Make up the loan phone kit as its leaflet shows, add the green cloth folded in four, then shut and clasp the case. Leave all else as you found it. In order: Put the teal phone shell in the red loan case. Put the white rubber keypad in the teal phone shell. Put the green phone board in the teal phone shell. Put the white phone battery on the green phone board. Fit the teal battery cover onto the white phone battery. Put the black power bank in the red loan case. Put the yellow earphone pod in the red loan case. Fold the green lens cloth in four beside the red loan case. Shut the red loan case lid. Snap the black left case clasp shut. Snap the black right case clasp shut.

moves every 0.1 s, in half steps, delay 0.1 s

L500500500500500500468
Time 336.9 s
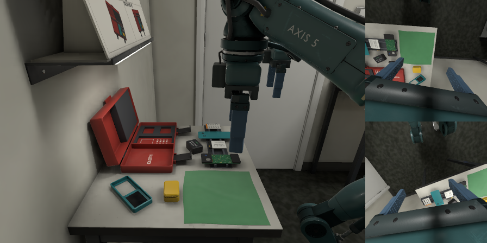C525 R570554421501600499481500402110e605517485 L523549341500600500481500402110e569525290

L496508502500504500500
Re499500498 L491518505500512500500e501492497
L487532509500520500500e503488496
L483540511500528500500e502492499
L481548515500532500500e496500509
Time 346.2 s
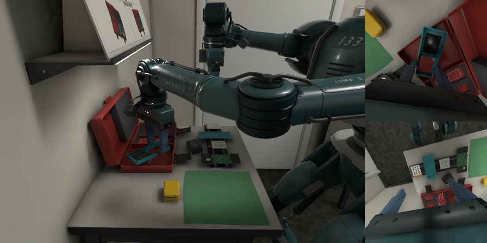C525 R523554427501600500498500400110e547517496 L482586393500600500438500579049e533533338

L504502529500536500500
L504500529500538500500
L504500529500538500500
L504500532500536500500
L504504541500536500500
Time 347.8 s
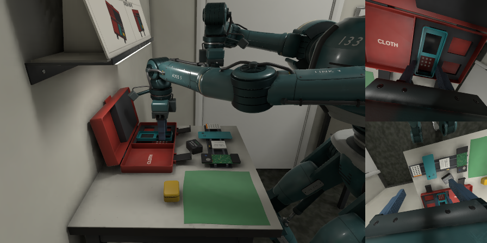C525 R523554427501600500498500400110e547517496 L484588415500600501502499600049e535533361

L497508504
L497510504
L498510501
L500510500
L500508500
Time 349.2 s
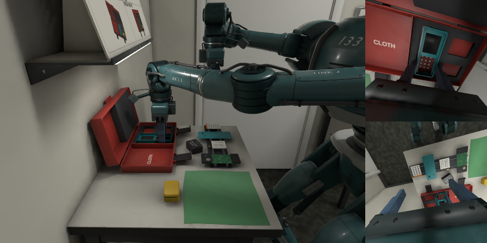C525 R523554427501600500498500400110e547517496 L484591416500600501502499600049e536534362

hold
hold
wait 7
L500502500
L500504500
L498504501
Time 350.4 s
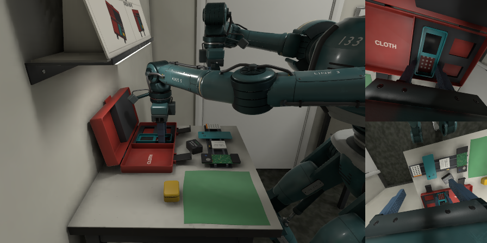C525 R523554427501600500498500400110e547517496 L484591415500600501502499600049e536534362

L498504501
hold
L500504500
hold
L500504500
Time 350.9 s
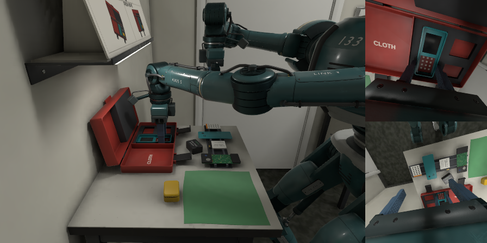C525 R523554427501600500498500400110e547517496 L484592415500600501502499600049e536535362

hold
L500502500
L500502500
L500504500
hold
L500500500
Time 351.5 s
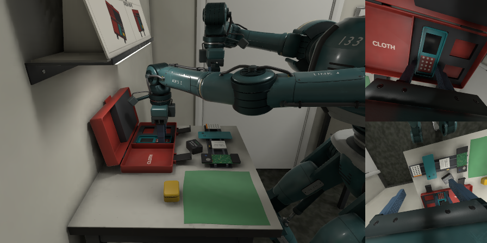C525 R524554427501600500498500400110e547517496 L484592415500600501502499600049e536535362

hold
hold
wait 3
L500500500500500500514
L500500500500500500505
hold
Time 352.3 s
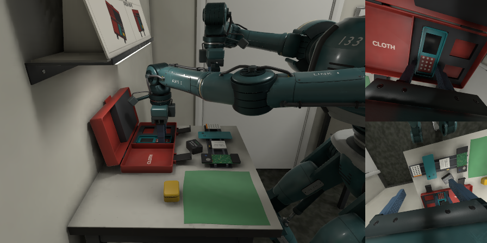C525 R523554427501600500498500400110e547517496 L484592415500600501502499600050e536535362

hold
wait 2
R504506503500500500460 L500484500
R508512507500500500460e508494511 L500466496
R516520512500500500460e515488519 L501458477499500503500
R518524513500500500460e516492521 L502464453500500504500
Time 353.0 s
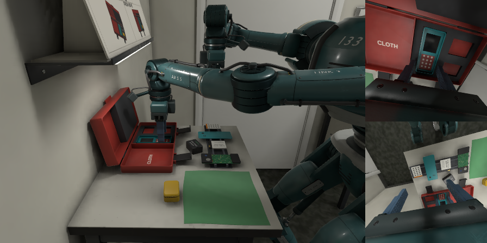C525 R525556429501600500498500400090e549516498 L484587414499600500502500600054e535533359

R517530514500500500464 L503476435501500506500
R514534513 L505484425500500509500
R512534514 L506492422499500507500
R508532511 L508492423499500507500
R506534511 L515496426500500509500
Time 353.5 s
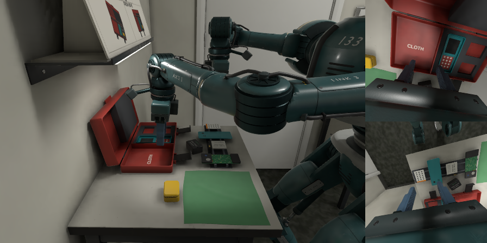C525 R529564432501600500498500400054e552519503 L485583395492600501502500600054e533533334

R506534511 L520498428499500512500
R508534511 L522500427499500512500e520498410
R508534511 L522498427500500513500
R508536511 L520498428500500513500
R506536511 L521498430500500513500
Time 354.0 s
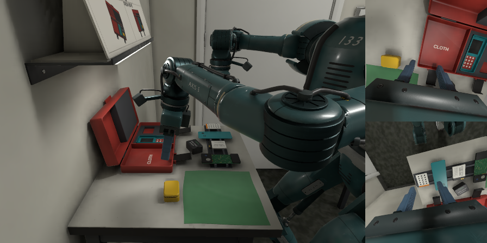C525 R530573435501600500498500400054e554524506 L490582376480598501502499600054e538534311

R506534511 L518496429499500512500
R506534511 L518496429499500512500
R506532511 L516496432499500512500
R506530511 L517496439499500512500
R504522507 L515498451500500509500
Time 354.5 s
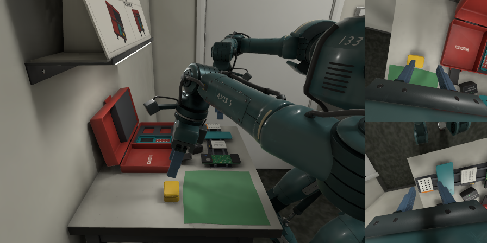C525 R532581437501600500498500400054e556527508 L495581360470595501503500600054e546534296

R503516505 L511500465501500506500
R502508504 L506500481
R501504502
hold
hold
hold
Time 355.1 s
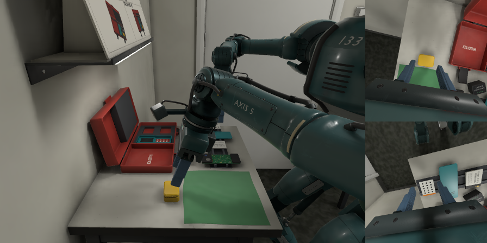C525 R532584438501600500498500400054e557529509 L497581354466594501503499600054e552534288

R489508501
R480518501
R478524501
R479524500
R486526499
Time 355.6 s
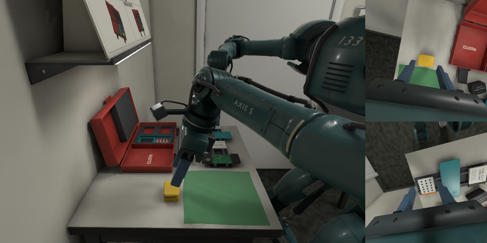C525 R528589439501600500498500400054e556531508 L497581354466594501503499600054e552534288

R493528499
R499520498
hold
R500500500
hold
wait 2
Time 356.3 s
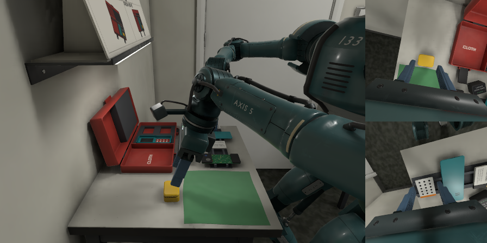C525 R527592438501600500498500400054e556533508 L497581354466594501503499600054e552534288

R498498501500500500497
R499498503500500500497
R501498502500500500497
R500500500500500500497
hold
R500500500500500500497
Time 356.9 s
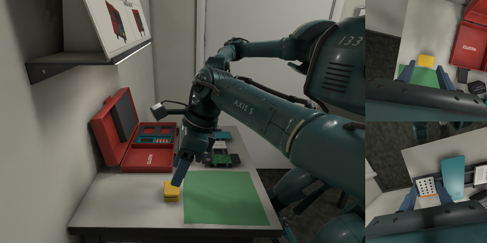C525 R527592439501600500498500400048e556533508 L497581354466594501503499600054e552534288

hold
R500500500500500500497
hold
R500500500500500500497
hold
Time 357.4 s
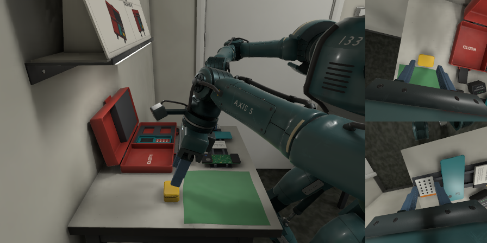C525 R527592439501600500498500400042e556533508 L497581354466594501503499600054e552534288

R500500500500500500497
R500500500500500500497
R500500500500500500497
R500500500500500500497
R500500500500500500497
R500500500500500500497
R500500500500500500497
R500498500500500500497
R499486498500500500497
R496472497500500500497
R486462491500500500497
R472464486500500500497
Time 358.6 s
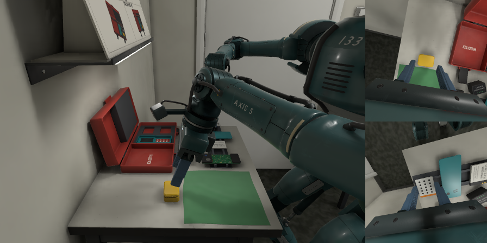C525 R526587438501600500498500400041e556531507 L497581354466594501503499600054e552534288

R456476478500500500497
R446490475500500500497
R442496472500500500497
R441496470500500500497
R442494472500500500497e470488457
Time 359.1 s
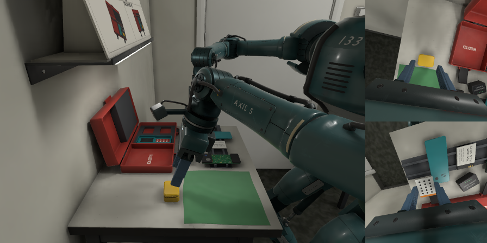C525 R513584431502600500498500400041e548530498 L497581354466594501503500600054e552534288

R442496472500500500497
R442498472501500502497
R444502471501500502497
R444504469499500503497
R446506468498500501500
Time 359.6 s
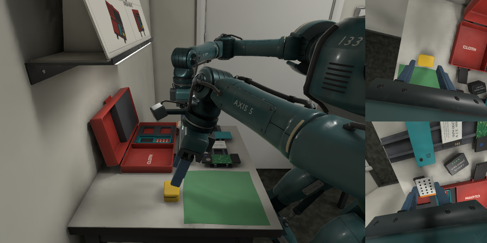C525 R498584424501600500498500400041e541528486 L497581354466594501503500600054e552534288

R446506468
R446506468
R450508470
R457514475
R469520485
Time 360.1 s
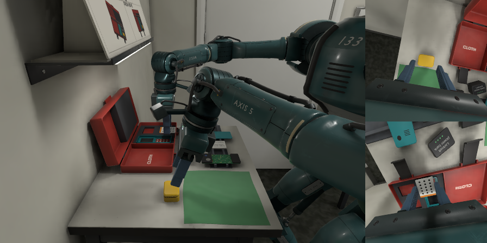C525 R485586416502600499498500400041e536529471 L497581354466594501503500600054e552534288

R483524493
R492516498
hold
hold
hold
hold
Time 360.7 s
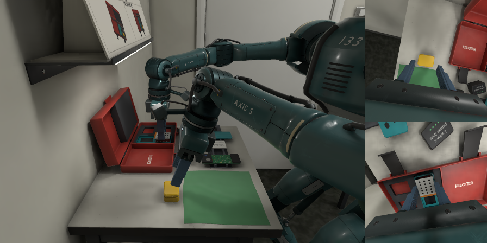C525 R482589415501600499498499400041e536531468 L497581354466594501503499600054e552534288

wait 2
R500502500
R499506503
R499508503
R499508503
R500506500
R500506500
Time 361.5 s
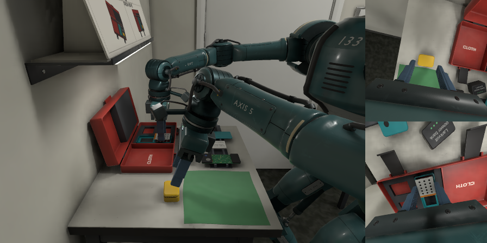C525 R482590415501600499498499400041e536531468 L497581354466594501503499600054e552534288

hold
R499504498
hold
hold
R500502500
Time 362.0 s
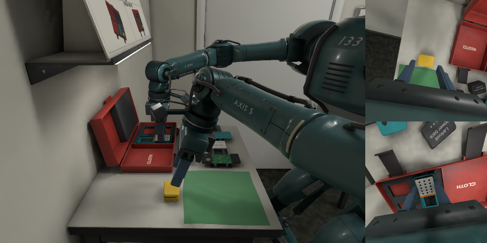C525 R482591415501600499498499400041e536532468 L497581354466594501503499600054e552534288

R500504500
hold
R500502500
hold
hold
hold
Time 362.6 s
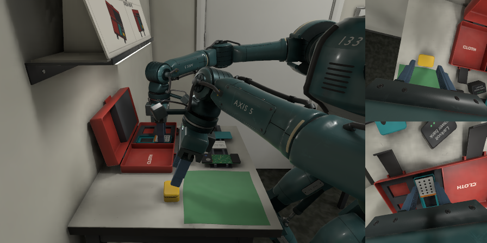C525 R482592415501600499498499400041e536532468 L497581354466594501503499600054e552534288

hold
hold
hold
hold
hold
R500500500500500500514
R500500500500500500509
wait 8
R501484502500500500508
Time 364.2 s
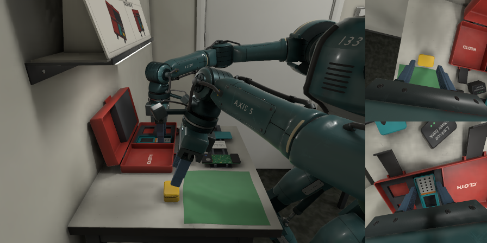C525 R482592415501600499498499400050e536532468 L497581354466594501503499600054e552534288

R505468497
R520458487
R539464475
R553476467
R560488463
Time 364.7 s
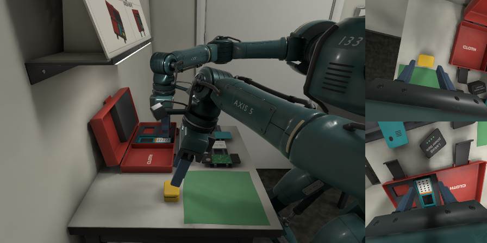C525 R489584411501600499498499400058e536528470 L497581354466594501503499600054e552534288

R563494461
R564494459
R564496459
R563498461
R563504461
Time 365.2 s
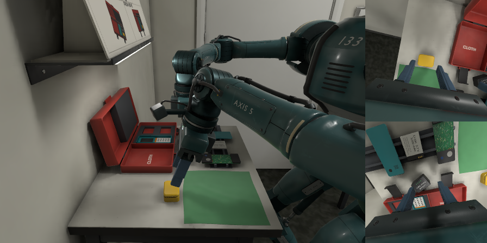C525 R504583402501600500498500400058e536528470 L497581354466594501503499600054e552534288

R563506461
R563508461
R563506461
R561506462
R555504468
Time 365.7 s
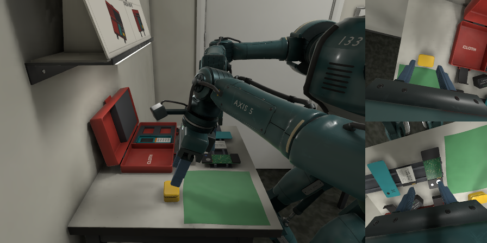C525 R522584391501600500498500400058e535529465 L497581354466594501503499600054e552534288

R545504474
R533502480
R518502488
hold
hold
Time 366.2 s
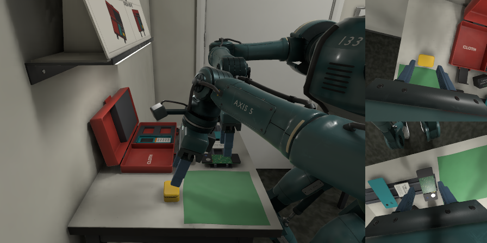C525 R529585386501600500498500400058e535530461 L497581354466594501503499600054e552534288

R500500500
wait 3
R513506500
R524514498
R530518497
R528520496
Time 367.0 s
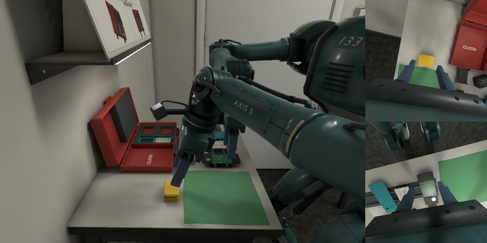C525 R533587386501600499498499400058e535531461 L497581354466594501503499600054e552534288

R523524497
R516526500
R509518500
hold
hold
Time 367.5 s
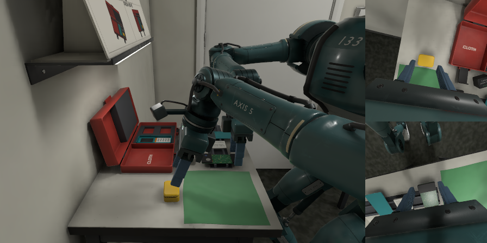C525 R537592386501600499498499400058e535534461 L497581354466594501503499600054e552534288

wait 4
R500500500500500500494
R499498498
R499498498500500500494
hold
R500500500500500500494
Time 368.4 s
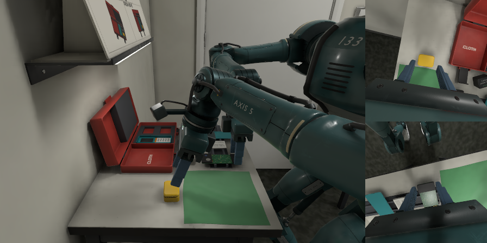C525 R537591385501600499498499400048e535534461 L497581354466594501503499600054e552534288

hold
R500500500500500500494
hold
hold
R500500500500500500504
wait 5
R500486500
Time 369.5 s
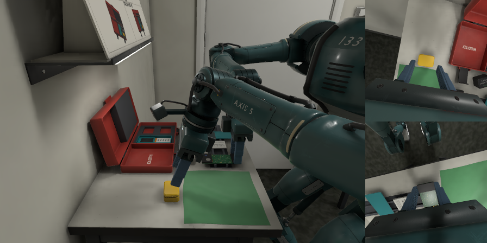C525 R537591385501600499498499400041e535534461 L497581354466594501503499600054e552534288

R496470502
R483462511
R468466522
R454478532
R447488536
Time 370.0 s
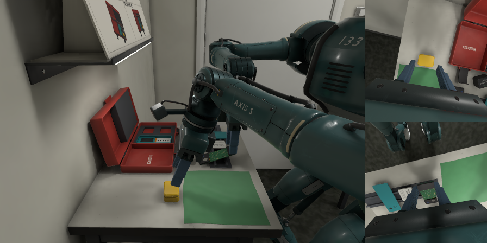C525 R532584388501600499498499400041e535530463 L497581354466594501503499600054e552534288

R443496538
R445496537
R446498534
R446500534
R444500535
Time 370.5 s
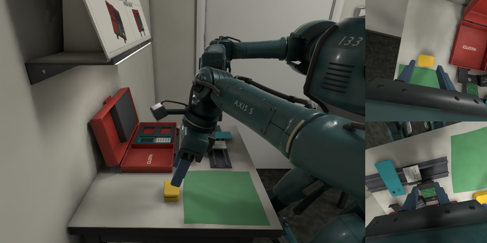C525 R517583398502600499498499400041e536529471 L497581354466594501503499600054e552534288

R442500536
R443502533501500502500
R442504531501500502494
R502500499500500500500
hold
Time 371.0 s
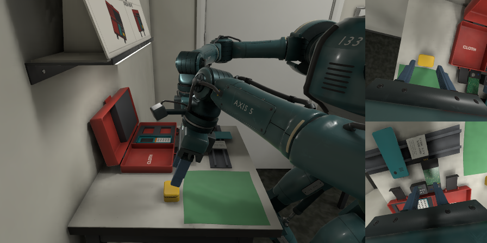C525 R505583405501600499498499400029e537529474 L497581354466594501503500600054e552534288

R523498488500500500494
hold
R500500500500500500494
hold
R500500500500500500494
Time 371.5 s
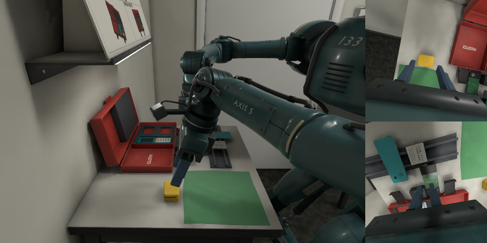C525 R508583404501600499498499400017e537529473 L497581354466594501503499600054e552534288

hold
R500500500500500500497
hold
R500500500500500500497
hold
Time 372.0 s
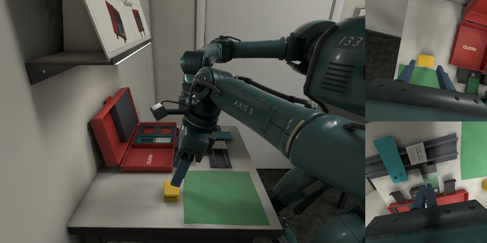C525 R508583404501600499498499400000e537529473 L497581354466594501503499600054e552534288

hold
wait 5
R503504494500500496540
R508510489500500491540
R509512486501500488540
R509512486501498488540
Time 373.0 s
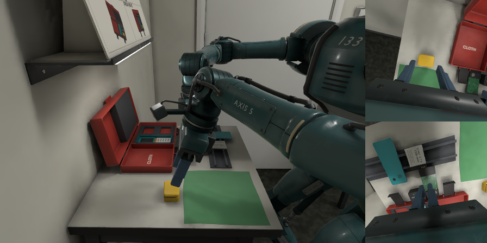C525 R509585402507600499498500400018e536530471 L497581354466594501503499600054e552534288

R509512486501500488536
R509510488501500488500
R505506493
hold
hold
